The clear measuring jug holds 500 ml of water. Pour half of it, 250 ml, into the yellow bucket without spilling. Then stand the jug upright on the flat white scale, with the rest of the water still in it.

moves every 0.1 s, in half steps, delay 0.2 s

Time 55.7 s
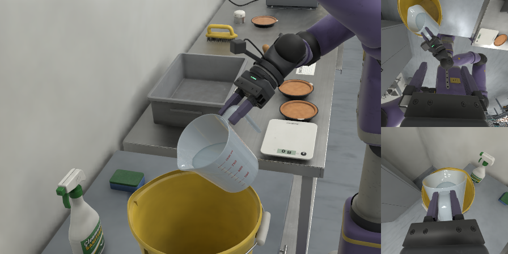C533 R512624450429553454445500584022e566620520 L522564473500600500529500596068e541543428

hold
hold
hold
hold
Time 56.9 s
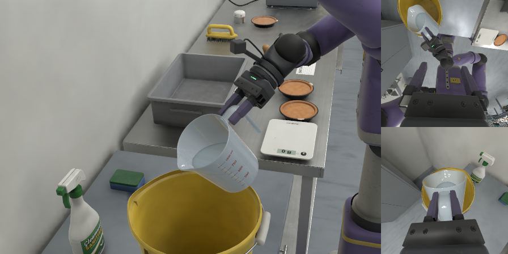C533 R512624450429553454445500584022e566620520 L522564473500600500529500596068e541543428

hold
hold
hold
hold
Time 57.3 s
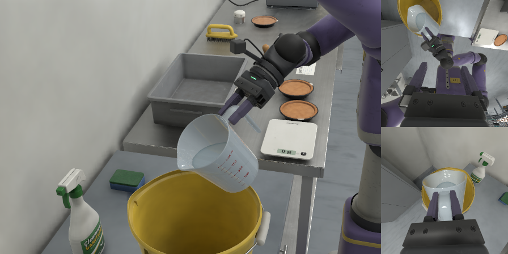C533 R512624450429553454445500584022e566620520 L522564473500600500529500596068e541543428

hold
hold
hold
hold
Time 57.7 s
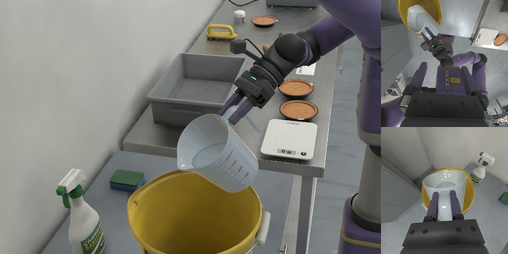C533 R512624450429553454445500584022e566620520 L522564473500600500529500596068e541543428

hold
hold
hold
hold
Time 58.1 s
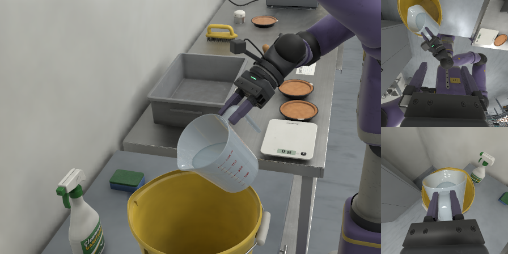C533 R512624450429553454445500584022e566620520 L522564473500600500529500596068e541543428

hold
hold
hold
hold
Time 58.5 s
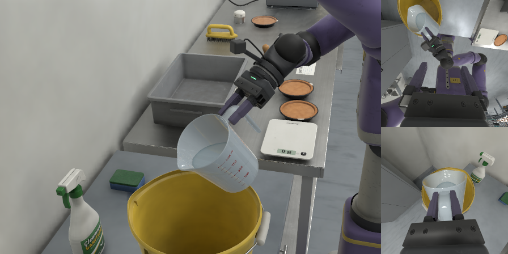C533 R512624450429553454445500584022e566620520 L522564473500600500529500596068e541543428

hold
hold
hold
hold
